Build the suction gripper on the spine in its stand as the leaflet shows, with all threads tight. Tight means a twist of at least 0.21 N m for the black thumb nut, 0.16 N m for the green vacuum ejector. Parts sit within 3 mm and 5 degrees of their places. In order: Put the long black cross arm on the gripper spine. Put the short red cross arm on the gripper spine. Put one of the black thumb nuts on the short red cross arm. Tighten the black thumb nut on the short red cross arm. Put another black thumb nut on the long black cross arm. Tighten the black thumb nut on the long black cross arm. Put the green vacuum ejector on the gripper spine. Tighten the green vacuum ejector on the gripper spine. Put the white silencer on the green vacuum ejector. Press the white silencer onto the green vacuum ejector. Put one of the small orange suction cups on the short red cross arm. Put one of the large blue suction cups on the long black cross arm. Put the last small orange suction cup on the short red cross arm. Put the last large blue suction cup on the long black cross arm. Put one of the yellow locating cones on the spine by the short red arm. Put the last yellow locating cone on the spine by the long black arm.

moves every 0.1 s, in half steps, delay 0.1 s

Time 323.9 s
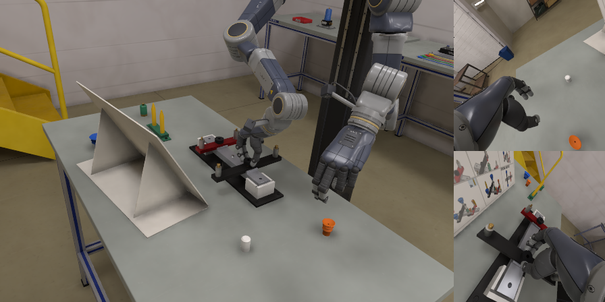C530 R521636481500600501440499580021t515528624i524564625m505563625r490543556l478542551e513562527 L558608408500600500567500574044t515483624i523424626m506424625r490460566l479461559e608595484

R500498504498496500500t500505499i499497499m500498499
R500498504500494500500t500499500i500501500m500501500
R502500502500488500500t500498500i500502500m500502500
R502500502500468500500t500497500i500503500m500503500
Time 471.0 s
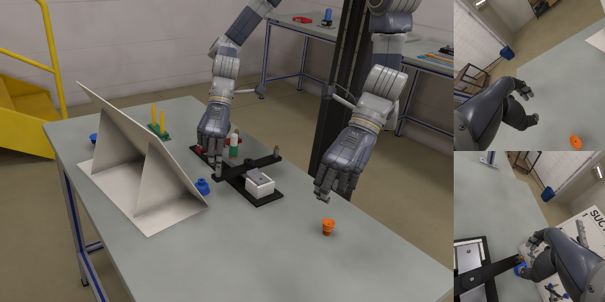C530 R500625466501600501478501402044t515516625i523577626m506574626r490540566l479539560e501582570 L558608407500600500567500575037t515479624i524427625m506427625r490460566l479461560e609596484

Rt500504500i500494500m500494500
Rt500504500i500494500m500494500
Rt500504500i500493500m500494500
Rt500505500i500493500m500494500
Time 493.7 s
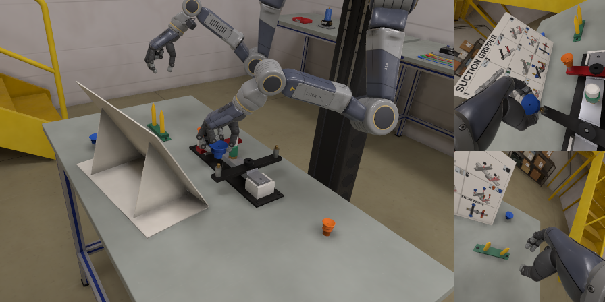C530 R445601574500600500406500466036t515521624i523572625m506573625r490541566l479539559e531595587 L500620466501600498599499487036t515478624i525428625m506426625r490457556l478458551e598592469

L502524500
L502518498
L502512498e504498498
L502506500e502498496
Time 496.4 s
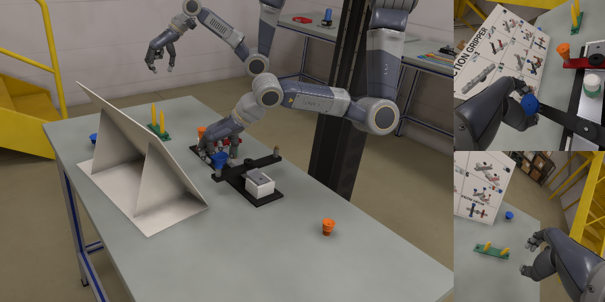C530 R446601574500600500406500466036t515521624i523572625m506573625r490541566l479539559e531595587 L500627466501600498599499484039t515480624i524426625m506425625r490457556l478458551e599592470

L502498500500506500500t500508500i500492500m500492500r500501502l500501501
Lt500514500i500489500m500489500r500500504l501503503
Lm500492500r500501504l500501504
Lt500506500i499495500l500501503
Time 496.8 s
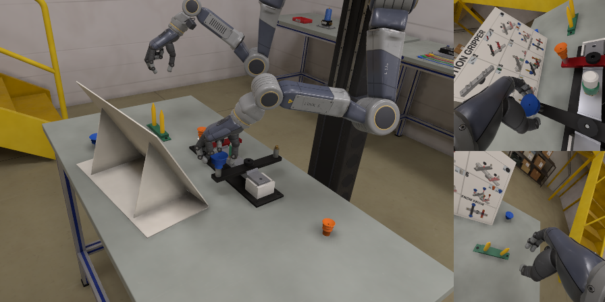C530 R445601574500600500406500466036t515521624i523572625m506573625r490541566l479539559e531595587 L500627466501600498598499481063t515493624i524415625m506414625r490457560l478460554e599592469

Lr500503504l501501505
L502494502t500493500i500505500m501504500r500502506l501501505
L502476502m501505500
L506456498i500505500m500505500
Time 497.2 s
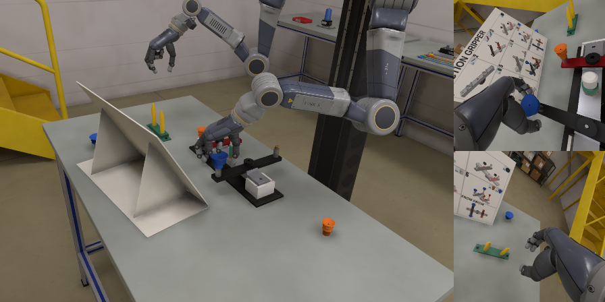C530 R445601574500600500406500466036t515521624i523572625m506573625r490541566l479539559e531595587 L500625466501600498598498481057t515489624i524418625m507417625r490460566l479461559e599592469

L524442489500498502500t500496500m500502500
L547440475500494502500t501490500i499505500m500504500r500499498l500500498
L571456462502490500500t500497500i500502500m500502500r500500499l501500500
L589476454502486500500t500503500i500499500m500501500r500500501
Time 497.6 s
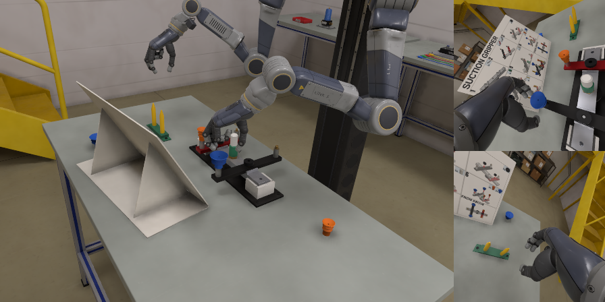C530 R445601574500600500406500466036t515521624i523572625m506573625r490541566l479539559e531595587 L509613461500600498599500486045t516481624i523422625m506421625r490460565l479461559e603593472

L595492449500484500500m500499500r500500501l500500501
L593500446500482500500
L593504446500480498500
L595508449502478498500
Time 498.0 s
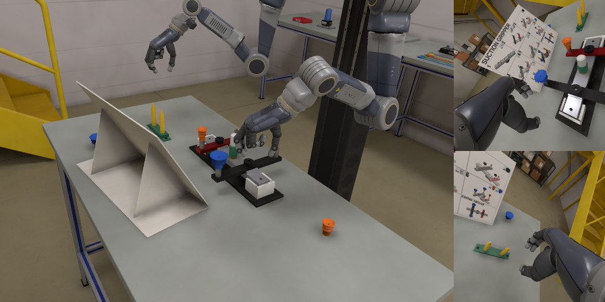C530 R446601574500600500406500466036t515521624i523572625m506573625r490541566l479539559e531595587 L529612450499600498600501499052t515487624i524420625m506420625r490460566l478461560e607596492

L597508449502478498500
L595508449500478498500
L595514449500478498500
L593522450500480498500
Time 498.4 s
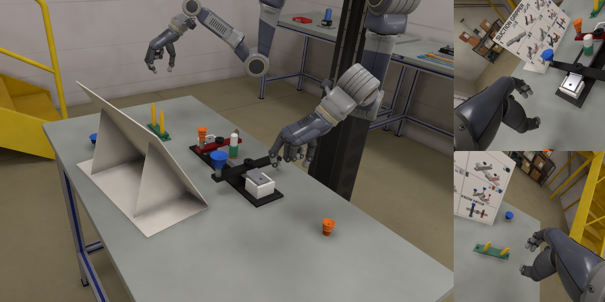C530 R445601574500600500406500466036t515521624i523572625m506573625r490541566l479539559e531595587 L549614439500600499599501516052t515487624i524420625m506420625r490460566l478461560e603596504

L587534452500482500500
L579544456500482500500
L565560464502484500500
L551570471500488498500
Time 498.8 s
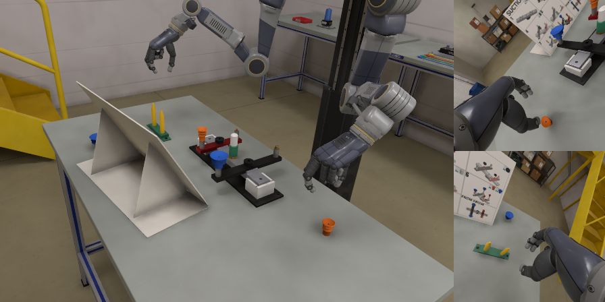C530 R446601574500600500406500466036t515521624i523572625m506573625r490541566l479539559e531595587 L566624430499600500596501529052t515487624i524420625m506420625r490460566l478461560e600595506

L530564485500494498500e486498508
L512546494e488498506
L504524498
hold
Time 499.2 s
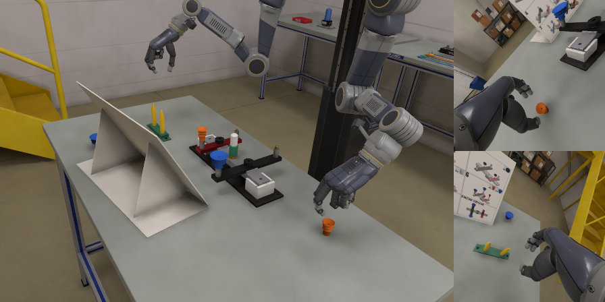C530 R445601574500600500406500466036t515521624i523572625m506573625r490541566l479539559e531595587 L570635428500600500595500531052t515487624i524420625m506420625r490460566l478461560e598595507

hold
hold
hold
L502518502
L502538502
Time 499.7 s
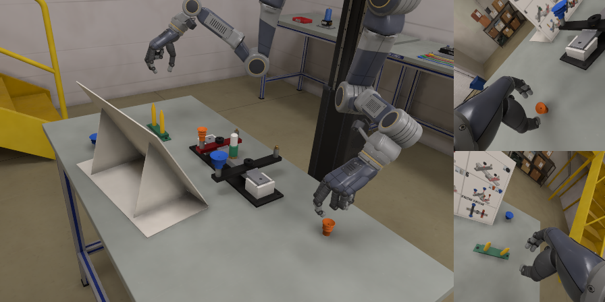C530 R446601574500600500406500466036t515521624i523572625m506573625r490541566l479539559e531595587 L570635428500600500595500531052t515487624i524420625m506420625r490460566l478461560e598595507

L502548502
L504548500
L504540502
L502528502
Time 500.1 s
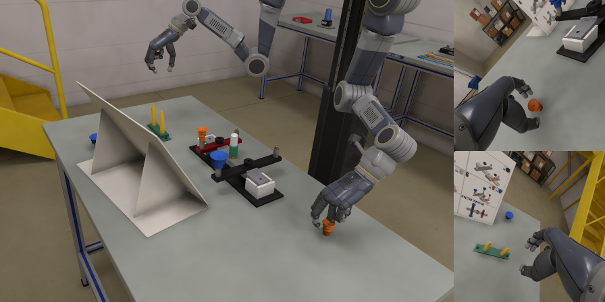C530 R446601574500600500406500466036t515521624i523572625m506573625r490541566l479539559e531595587 L570646428500600500595500531052t515487624i524420625m506420625r490460566l478461560e597595508

L502514502
L502504500
hold
hold
Lt500495500i500504500m500504500
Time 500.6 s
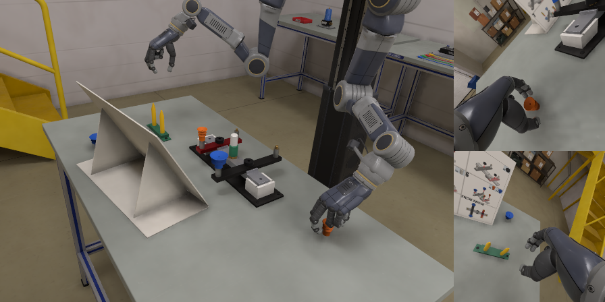C530 R446601574500600500406500466036t515521624i523572625m506573625r490541566l479539559e531595587 L570648428500600500595500531052t515487624i524420625m506420625r490460566l478461560e597595508

Lt500494500i500505500m500505500
Li500505500m500505500
Lt500496500i500505500m500505500
Lt500497500i500504500m500505500
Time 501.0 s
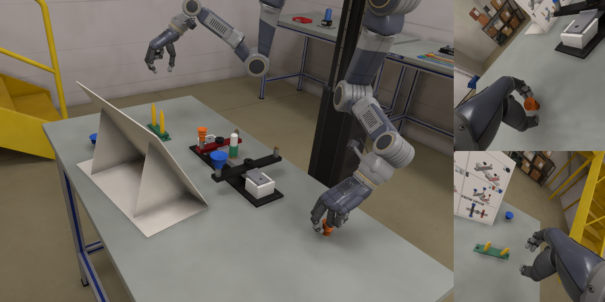C530 R446601574500600500406500466036t515521624i523572625m506573625r490541566l479539559e531595587 L570648428500600500595500531040t515481624i524426625m506426625r490460566l478461560e597595508

Lt500497500i500504500m500505500
Lt500497500i500504500m500505500
Lt500497500i500504500m500505500
Lt500497500i500504500m500505500
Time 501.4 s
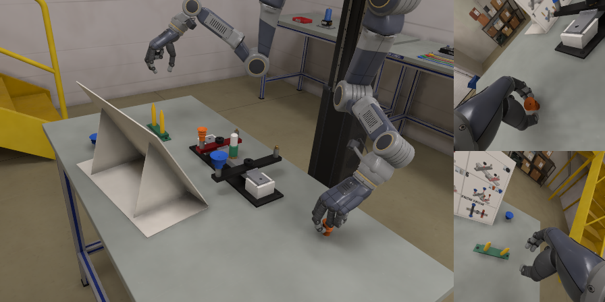C530 R446601574500600500406500466036t515521624i523572625m506573625r490541566l479539559e531595587 L570648428500600500595500531030t515477624i524431625m506433625r490460566l478461560e597595508

Lt500497500i500504500m500505500
Lt500497500i500504500m500505500
Lt500496500i500504500m500505500
Lt499501500i500505500m500501500
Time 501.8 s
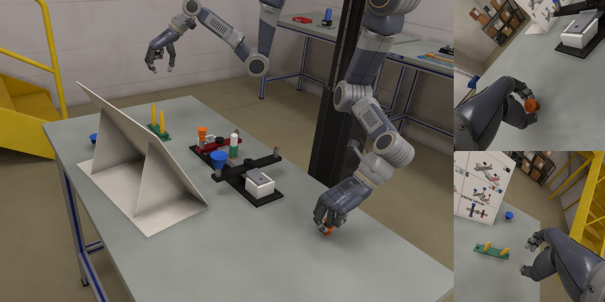C530 R446601574500600500406500466036t515521624i523572625m506573625r490541566l479539559e531595587 L570648428500600500595500531023t516475624i524436625m506438626r490460566l478461560e597595508

Lt500496500i500502500m500502499
Lt501486497i499505498m500507497r500500498l501500498
Lt502476493i498508497m499510496r500500497
Lt501482494i499507497m499508496r500500497l501499497
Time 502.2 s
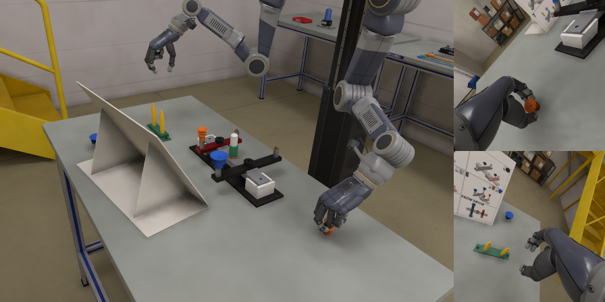C530 R446601574500600500406500466036t515521624i523572625m506573625r490541566l479539559e531595587 L570648428500600500595500531021t515474624i524437625m507439625r490460565l479461559e597595508

L502496502t501482495i499510497m499510496r500500497
L500478502r500500497l501500498
L500456502r500500497l500500498
L498430506500506502500r500500497l500500498
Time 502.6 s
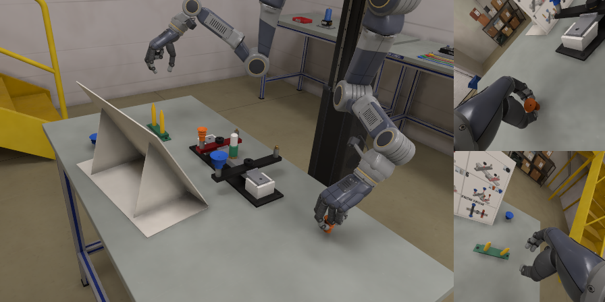C530 R446601574500600500406500466036t515521624i523572625m506573625r490541566l479539559e531595587 L570643428500600500595500531020t516473624i524437625m506439625r490460561l479460555e597595509

L496412514500512502500
L487406528500518500500t501481494r500499497l500499498
L479410541500522500500t501478494i498511497m500511496l500499498
L468422557502526500500t502476492i498512496m500512495l500499498
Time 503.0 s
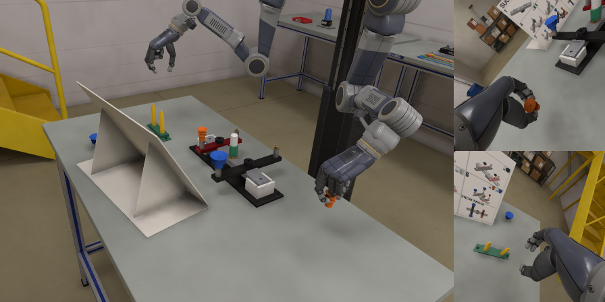C530 R446601574500600500406500466036t515521624i523572625m506573625r490541566l479539559e531595587 L567624434499600499598501519019t516473624i524437625m506439625r490459557l478459552e599595508

L462438569502528500500t502475492i498513496r500499499
L456456581502528500500m500513494l500499499e489494528
L452470589502530500500r500499499
L450484593500532500500
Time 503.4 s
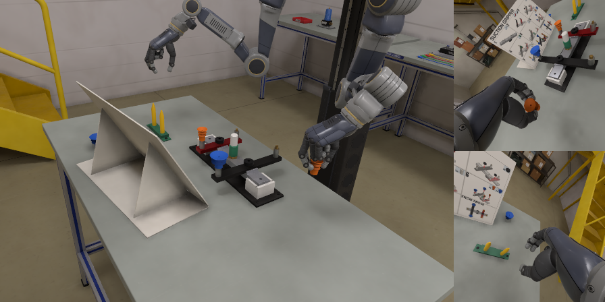C530 R446601574500600500406500466036t515521624i523572625m506573625r490541566l479539559e531595587 L557614450500600500600500498019t516472624i525438625m507439626r490458556l478458551e597594513

L448494593500532500500t501482495i498509497m499510496r499499499
L448498591502532502500t501483495
L448498589502532502500e511490530
L450498587500532500500m500509496e513492520
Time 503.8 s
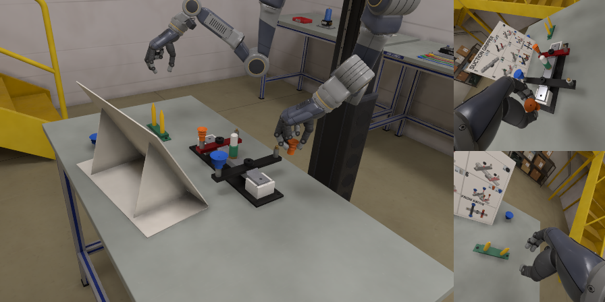C530 R445601574500600500406500466036t515521624i523572625m506573625r490541566l479539559e531595587 L545613470500600500596501474019t516473624i524438625m506439626r490457556l478458551e599591523

L450496589500532500500e518496510
L450496591502532500500e520500499
L450496591502532502500e518504488
L450498589500530502500t501481495m499510496e513508478
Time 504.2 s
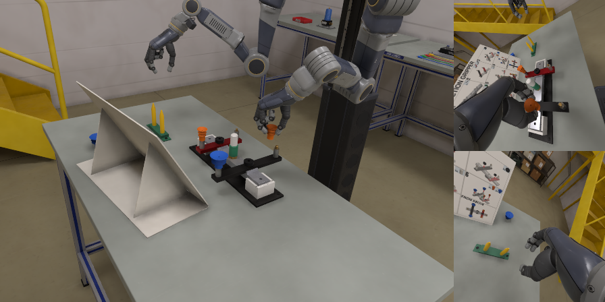C530 R445601574500600500406500466036t515521624i523572625m506573625r490541566l479539559e531595587 L533612490500600501587500451019t516473624i524438625m507439626r489457556l478458551e603591523

L450500589500526502500t501479493i497511496m499511495e507512468
L452498589502524502500t502476492i497512496m499512494e497512466
L454498589502522502500t502475491m500513494e480506483
L454506585500520502500e470496511
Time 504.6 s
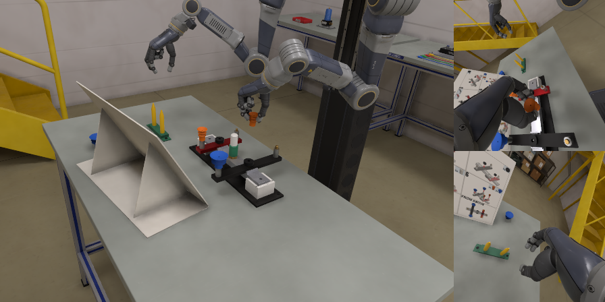C530 R445601574500600500406500466036t515521624i523572625m506573625r490541566l479539559e531595588 L522612509500600500576500435019t516472624i523438625m506440625r489457556l478458551e602593517

L454514579500516502500i498513495e469488529
L466518557e481490522
L483520532502502502500
L496514510
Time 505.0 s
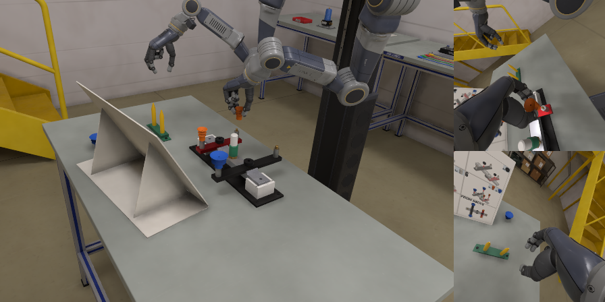C530 R445601574500600500406500466036t515521624i523572625m506573625r490541566l479539559e531595587 L514615521500600500571500430019t516472624i524438625m507439625r489457556l478458551e598591521

Lt500483495i499509497m499509496
hold
hold
Li498509497
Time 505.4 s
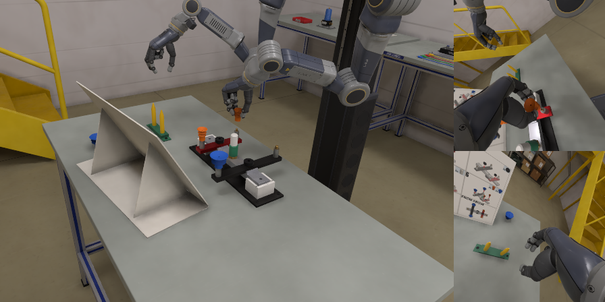C530 R446601574500600500406500466036t515521624i523572625m506573625r490541566l479539559e531595587 L513617522499600501571501430019t516473624i524438625m506439625r489457556l478458551e599591521

hold
hold
hold
hold
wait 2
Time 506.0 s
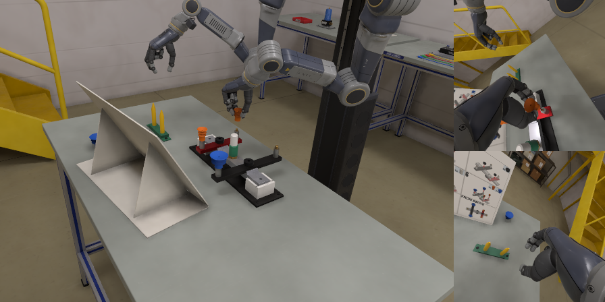C530 R445601574500600500406500466036t515521624i523572625m506573625r490541566l479539559e531595588 L513617522499600501571501430019t516473624i524438625m506439625r489457556l478458551e599592521

L504500498
hold
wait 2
L502514500498500498500t499483495
L500528500
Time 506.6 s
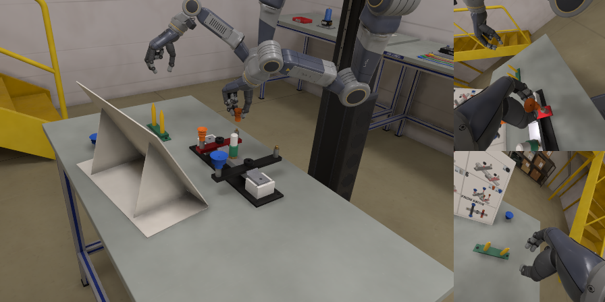C530 R445601574500600500406500466036t515521624i523572625m506573625r490541566l479539559e531595588 L513618522500600500571500430019t516473624i524438625m506439625r489457556l478458551e599592521

L500530498498502498500
L502524498
L502518498
L502512500
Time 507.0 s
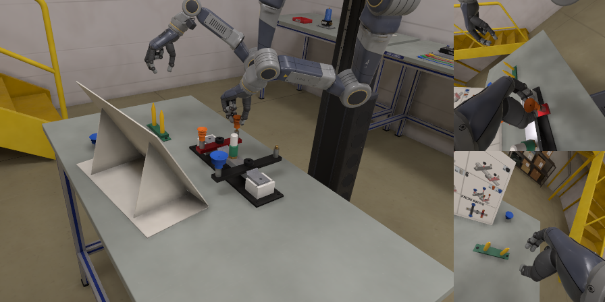C530 R445601574500600500406500466036t515521624i523572625m506573625r490541566l479539559e531595587 L513623522501600499571499429019t516473624i524438625m506439625r489457556l478458551e599592520

L502506500
Lt500480494i498510497m500510496
Lt501477493i498511497m500511496
Lt501475492i498512496m499512495
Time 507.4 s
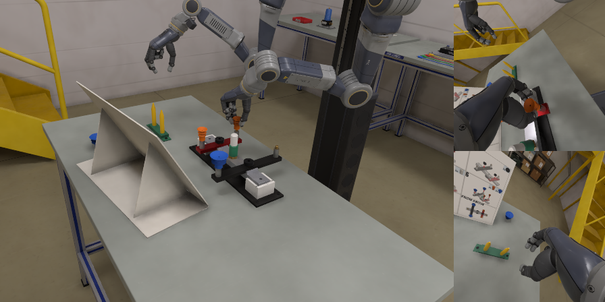C530 R446601574500600500406500466036t515521624i523572625m506573625r490541566l479539559e531595587 L513624521501600499571499429019t515473624i524438625m506440625r489457556l478458551e600592519

hold
Lt502475492
L502500500m500512494
L502498502
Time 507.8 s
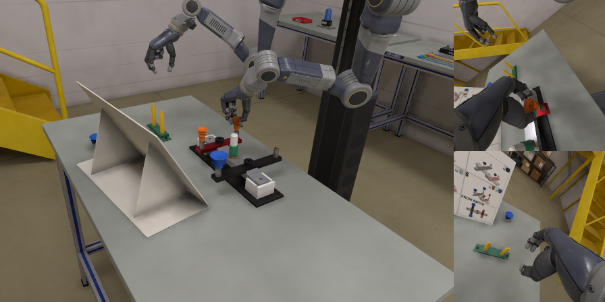C530 R445601574500600500406500466036t515521624i523572625m506573625r490541566l479539559e531595588 L513624522501600499571499429019t515473624i524439625m505440625r489457556l478458551e600592519

L502498502
L500498502t501482495i498508497m500509496
hold
Lm500508496
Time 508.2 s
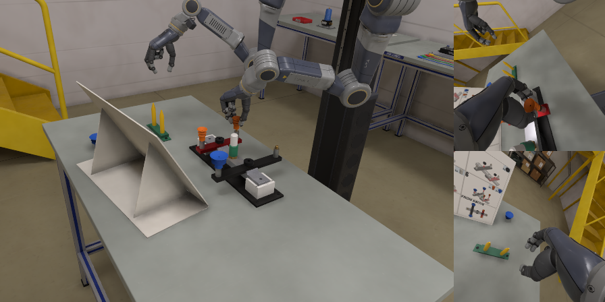C530 R445601574500600500406500466036t515521624i523572625m506573625r490541566l479539559e531595588 L512624522501600499571499429019t515473624i523438625m506440625r489457556l478458551e599592520

L502498496
hold
L504500496
L506500498
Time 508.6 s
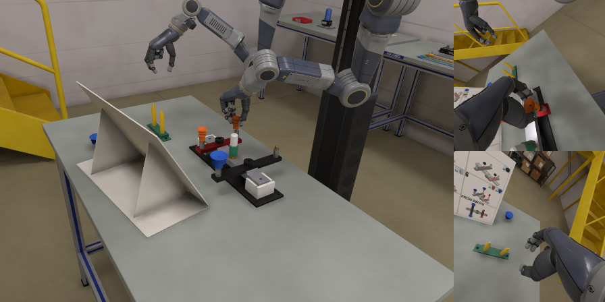C530 R445601574500600500406500466036t515521624i523572625m506573625r490541566l479539559e531595588 L512624521501600499571499429019t515473624i523438625m506439625r489457556l478458551e599592520

hold
L506500500
L506500502
L504500504
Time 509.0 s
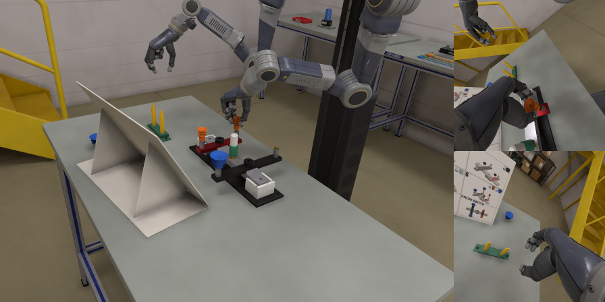C530 R445601574500600500406500466036t515521624i523572625m506573625r490541566l479539559e531595588 L513624522501600499571499429019t515473624i523438625m506439625r489457556l478458551e600592519

hold
L502498502
L500498502
L500500500
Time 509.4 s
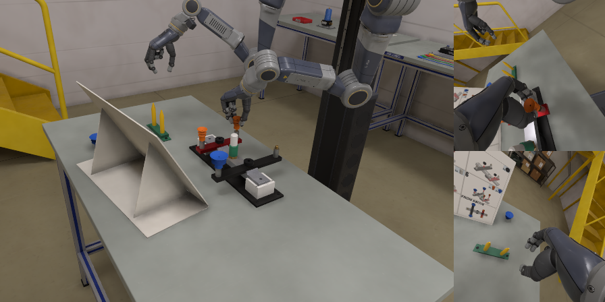C530 R445601574500600500406500466036t515521624i523572625m506573625r490541566l479539559e531595588 L513624522501600499571499429019t515473624i523438625m506439625r489457556l478458551e600592520

L502502498
L502504496
Lt502481494i499509497m500509496
Lt502478494i499510497m500510496
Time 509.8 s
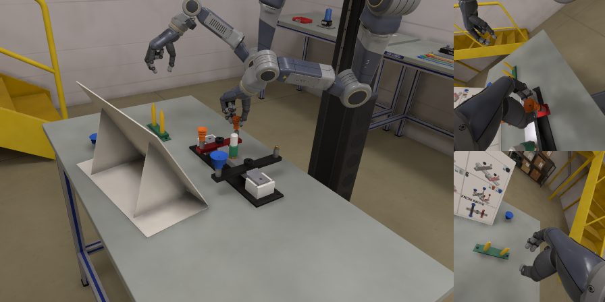C530 R445601574500600500406500466036t515521624i523572625m506573625r490541566l479539559e531595588 L513624522501600499571499429019t515473624i523438625m506439625r489457556l478458551e599592520

Lt502476492i498512496m500512495
Lt502475492
L504502498
L504498498
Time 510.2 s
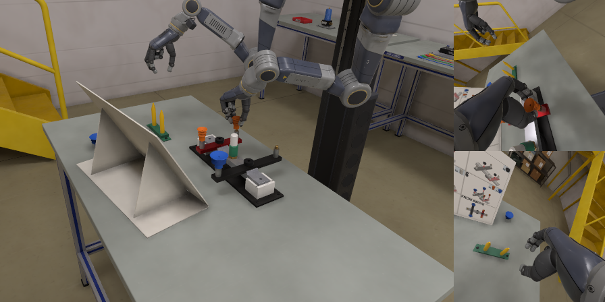C530 R445601574500600500406500466036t515521624i523572625m506573625r490541566l479539559e531595587 L513624522501600499571499429019t515472624i524438625m507439625r489457556l478458551e599592520

L506496498
L506494498t502479493i498511496m499511495
L506496498t501483495i498509497m499509496
L504500498
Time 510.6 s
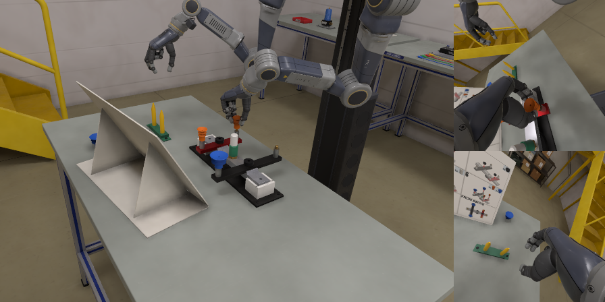C530 R445601574500600500406500466036t515521624i523572625m506573625r490541566l479539559e531595588 L513623522501600499571499429019t515472624i524438625m506439625r489457556l478458551e600592520

L504502498
hold
L504500498
hold
L504500500
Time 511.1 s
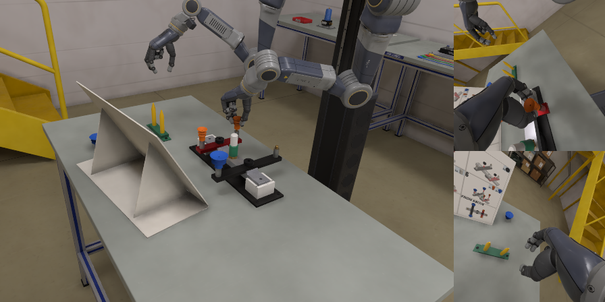C530 R445601574500600500406500466036t515521624i523572625m506573625r490541566l479539559e531595588 L513624521501600499571499429019t515472624i523438625m506439625r489457556l478458551e600592519

L502500502
L500500502
L500500502
hold
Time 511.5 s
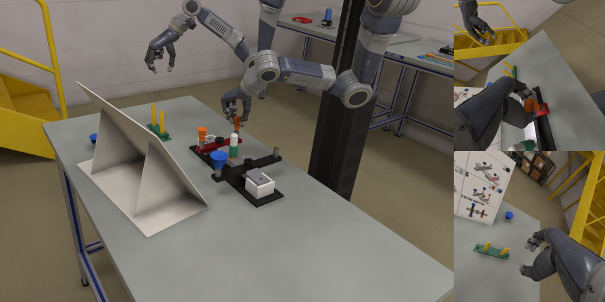C530 R445601574500600500406500466036t515521624i523572625m506573625r490541566l479539559e531595587 L513624522501600499571499429019t515472624i523438625m506439625r489457556l478458551e600592519

L500500498
hold
L502500496
L504500496
